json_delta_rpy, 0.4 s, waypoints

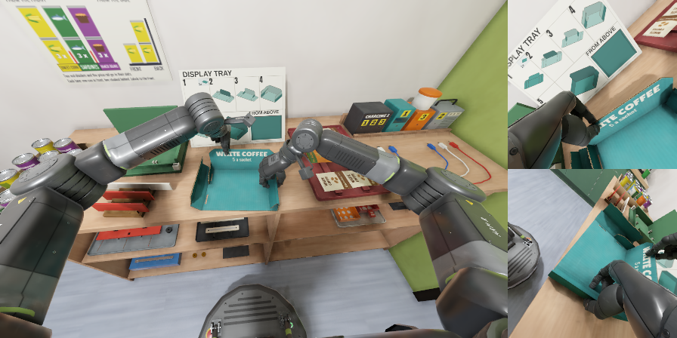R 453 -107 21, 4 -17 -98, 10 98 -17, 9, tips 14 30 124, 16 65 124, 6 44 64, -10 42 57, -22 41 52. L 566 47 94, -3 0 -100, -99 10 3, 0, tips 15 -39 124, 17 -50 125, 6 -45 62, -10 -43 56, -22 -42 51. Base. Head -5 44. Camera 107 -8 496, 67 -6 -74, -9 -100 1

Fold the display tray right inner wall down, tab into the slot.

{"right": {"position": {"x": -0.3, "y": -0.9, "z": -2.1}, "rotation": {"roll": 2.6, "pitch": -0.2, "yaw": 0.2}, "grip": 0.00, "thumb": {"thumb_x": 4.0, "thumb_y": 36.5, "thumb_z": -17.1}, "index": {"index_x": 2.9, "index_y": -22.7, "index_z": -8.1}, "middle": {"middle_x": 0.0, "middle_y": 0.9, "middle_z": -0.6}, "ring": {"ring_x": -1.0, "ring_y": 0.9, "ring_z": -0.3}, "little": {"little_x": 0.6, "little_y": -0.8, "little_z": 0.6}}, "left": {"position": {"x": -1.4, "y": -0.4, "z": -8.1}, "rotation": {"roll": 0.2, "pitch": 0.6, "yaw": -0.1}, "thumb": {"thumb_x": 4.1, "thumb_y": -29.4, "thumb_z": -15.1}, "index": {"index_x": 7.0, "index_y": 30.6, "index_z": -17.6}, "middle": {"middle_x": 0.0, "middle_y": 0.8, "middle_z": 0.5}, "ring": {"ring_x": -0.1, "ring_y": -0.2, "ring_z": -0.3}, "little": {"little_x": 0.4, "little_y": 0.0, "little_z": 0.0}}, "base": {"forward": 0.1, "left": 0.0, "turn_left": 0.0}}
